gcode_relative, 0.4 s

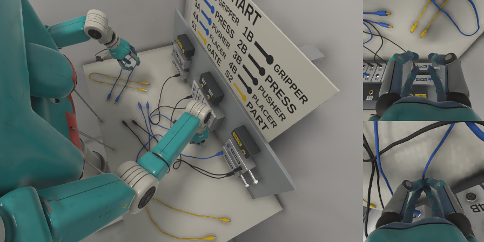R 474 -124 50, 13 -13 -98, 99 3 12, 0, tips 0 -5 123, 8 0 123, 0 5 121, -7 0 123. L 332 280 162, 43 -1 -90, -64 70 -31, 31, tips 0 22 123, 22 0 123, 0 -22 123, -22 0 123. Base. Camera 237 -331 764, 26 40 -88, 91 -40 9

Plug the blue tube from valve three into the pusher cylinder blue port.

T1 G91 G1 X-1.2 Y0.5 Z-26.4 A0.0 B-0.3 C-1.0 S0.0
T2 G91 G1 X-0.3 Y0.0 Z0.1 A0.0 B0.0 C0.0 S31.2
